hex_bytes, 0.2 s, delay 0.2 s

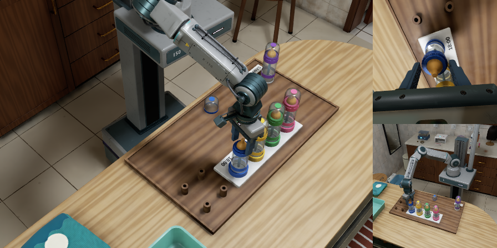R 176 1103 880, 0 100 0, -54 0 84, 55. Base. Camera 1260, 1 76 65, 100 -1 0

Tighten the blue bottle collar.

8008008008037FD286802800800800
